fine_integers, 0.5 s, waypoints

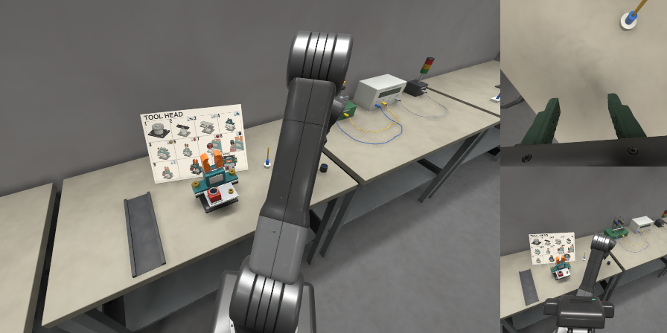R 613 -97 157, -1 28 -96, 100 4 0, 55. Base. Camera -85 11 736, 72 11 -68, 14 -99 0
61259,-9671,15666,-20264,-21094,-2816,5536,0,0,0

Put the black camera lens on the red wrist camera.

71291,-22024,6680,-16071,-27018,-52,5536,4,-1,-2
